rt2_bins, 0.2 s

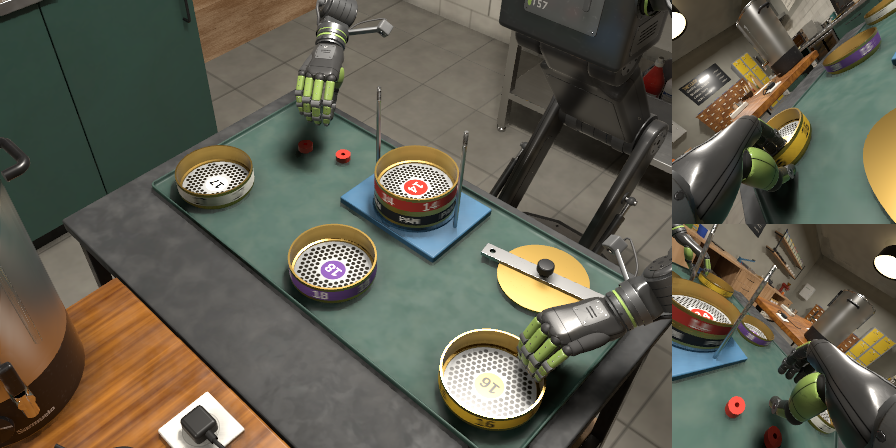R 522 -218 110, 36 25 -90, 75 49 44, 34, tips 15 22 124, 21 71 125, 4 71 125, -12 71 122, -27 74 109. L 646 367 29, 35 -20 -91, -79 46 -41, 7, tips 15 -34 124, 21 -59 126, 4 -52 126, -13 -56 121, -28 -66 109. Camera 1241 614 899, -47 -54 -70, -73 68 -3

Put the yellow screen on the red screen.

0 143 115 127 127 129 128 164 128 128 128 128 128 128 128 128 128 128 128 128 128 128 128 128 128 128 128 128 128 249 128 125 128 128 128 128 128 128 128 128 128 128 128 128 128
